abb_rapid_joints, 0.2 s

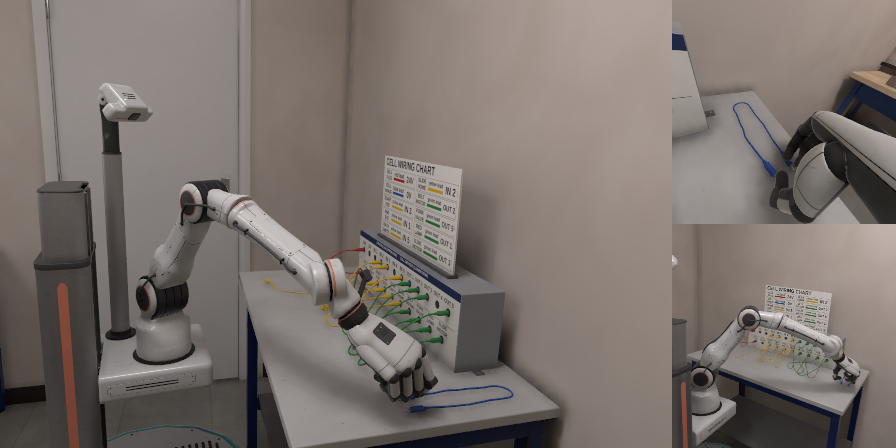R joints 61 29 82 21 42 -28, 512 -584 33, 29 19 -94, 53 -85 -1, 8, tips 24 45 155, 25 89 157, 9 61 105, -14 57 94, -30 56 85. Torso joints 283. Base. Camera 16 -1390 573, 37 91 -20, 93 -37 4
MoveAbsJ [61.3,29.2,81.8,21.3,41.7,-28.2], vmax, fine, tool0;
g_MoveTo 8.4;
Set_thumb [24.0,45.3,154.8];
Set_index [25.0,88.6,157.1];
Set_middle [8.9,61.4,105.5];
Set_ring [-13.9,57.4,93.8];
Set_little [-30.0,55.6,84.7];
Set_torso [283.5];
Set_base [0.0,0.0,0.0];

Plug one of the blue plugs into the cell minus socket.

MoveAbsJ [59.7,30.2,83.2,22.8,38.3,-27.3], vmax, fine, tool0;
g_MoveTo 8.5;
Set_thumb [24.1,45.4,154.8];
Set_index [24.9,88.5,157.0];
Set_middle [8.7,61.6,105.0];
Set_little [-29.6,55.6,84.8];
